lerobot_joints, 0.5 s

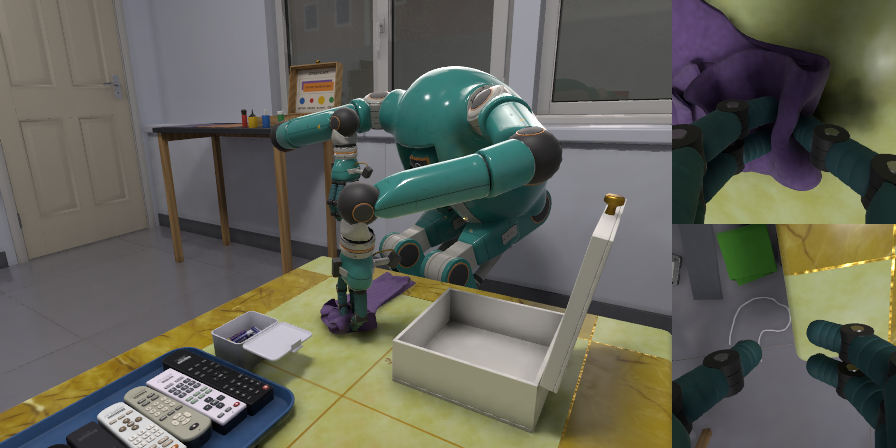R joints 116 38 -67 118 82 -100 84, 416 16 127, -1 0 -100, 94 33 0, 27, tips 0 -22 145, 12 22 146, -12 21 146. L joints 88 77 -53 81 -85 77 98, 598 343 25, -5 -22 -97, 24 94 -22, 9, tips 0 14 146, 12 -10 147, -12 -14 147. Torso joints 137. Base. Camera 965 977 413, -45 -85 -27, -88 48 -3
{"right_j1.pos": 116.0, "right_j2.pos": 38.0, "right_j3.pos": -66.6, "right_j4.pos": 117.7, "right_j5.pos": 82.1, "right_j6.pos": -99.6, "right_j7.pos": 84.4, "right_grip.pos": 21, "right_thumb_x.pos": 0.0, "right_thumb_y.pos": -22.3, "right_thumb_z.pos": 145.4, "right_index_x.pos": 11.5, "right_index_y.pos": 21.6, "right_index_z.pos": 146.3, "right_middle_x.pos": -11.5, "right_middle_y.pos": 21.3, "right_middle_z.pos": 146.3, "left_j1.pos": 87.5, "left_j2.pos": 77.3, "left_j3.pos": -52.6, "left_j4.pos": 81.2, "left_j5.pos": -85.0, "left_j6.pos": 76.7, "left_j7.pos": 98.0, "left_grip.pos": 7, "left_thumb_x.pos": 0.0, "left_thumb_y.pos": 13.7, "left_thumb_z.pos": 145.7, "left_index_x.pos": 11.5, "left_index_y.pos": -10.4, "left_index_z.pos": 146.8, "left_middle_x.pos": -11.5, "left_middle_y.pos": -13.6, "left_middle_z.pos": 146.6, "t1.pos": 136.6, "forward.pos": 0.0, "left.pos": 0.0, "turn_left.pos": 0.0}

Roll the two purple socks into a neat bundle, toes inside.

{"right_j1.pos": 116.0, "right_j2.pos": 38.0, "right_j3.pos": -66.6, "right_j4.pos": 117.7, "right_j5.pos": 82.1, "right_j6.pos": -99.6, "right_j7.pos": 84.4, "right_grip.pos": 21, "right_thumb_x.pos": 0.0, "right_thumb_y.pos": -22.5, "right_thumb_z.pos": 145.2, "right_index_x.pos": 11.5, "right_index_y.pos": 21.5, "right_index_z.pos": 146.2, "right_middle_x.pos": -11.5, "right_middle_y.pos": 22.0, "right_middle_z.pos": 146.3, "left_j1.pos": 88.5, "left_j2.pos": 82.3, "left_j3.pos": -51.8, "left_j4.pos": 94.0, "left_j5.pos": -89.1, "left_j6.pos": 76.8, "left_j7.pos": 97.3, "left_grip.pos": 0, "left_thumb_x.pos": 0.0, "left_thumb_y.pos": 4.2, "left_thumb_z.pos": 145.5, "left_index_x.pos": 11.5, "left_index_y.pos": -0.6, "left_index_z.pos": 146.9, "left_middle_x.pos": -11.5, "left_middle_y.pos": -5.1, "left_middle_z.pos": 147.0, "t1.pos": 136.6, "forward.pos": -0.1, "left.pos": 0.1, "turn_left.pos": 0.0}
